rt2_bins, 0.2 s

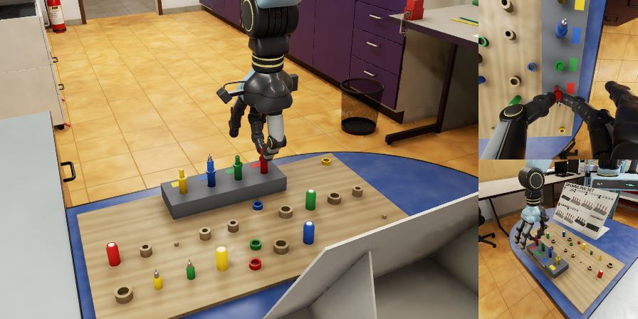R 647 -393 106, 6 -4 -100, 79 -61 7, 7, tips 0 -16 175, 30 94 176, 0 14 178, -30 95 176. Camera 254 378 566, 44 -75 -49, -87 -49 -3

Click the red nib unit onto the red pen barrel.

0 128 128 127 128 128 128 255 128 128 128 128 128 128 128 128 128 128 128 128
